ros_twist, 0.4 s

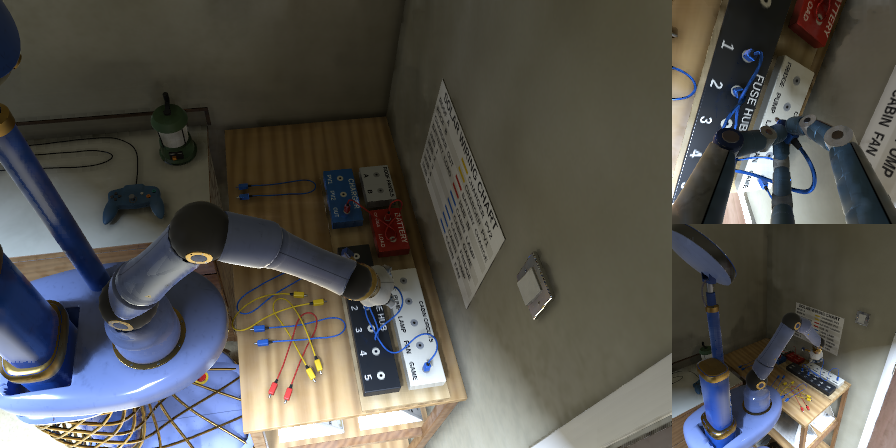R 601 28 953, 41 31 -85, 91 -14 39, 4, tips 0 -5 142, 12 3 146, -11 3 146. Base. Camera 350 -536 2098, 12 55 -83, 99 -15 4

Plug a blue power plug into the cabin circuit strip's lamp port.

twist: {linear: {x: 0.149, y: -0.081, z: -0.102}, angular: {x: -0.55, y: -0.57, z: 0.42}}
gripper: {position: 0.009}
thumb: {thumb_x: 0.000, thumb_y: 0.000, thumb_z: 0.000}
index: {index_x: 0.000, index_y: 0.000, index_z: 0.000}
middle: {middle_x: 0.000, middle_y: 0.000, middle_z: 0.000}
cmd_vel: {linear: {x: 0.000, y: 0.000}, angular: {z: 0.000}}
